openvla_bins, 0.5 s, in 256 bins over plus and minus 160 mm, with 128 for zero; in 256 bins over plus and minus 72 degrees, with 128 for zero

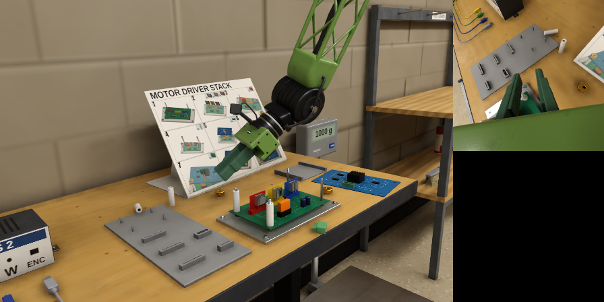R -17 54 810, -72 69 -4, -28 -23 93, 27. Base. Camera 1157, -5 -96 -26

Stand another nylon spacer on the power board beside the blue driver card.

61 127 180 128 143 134 66 128 128 128
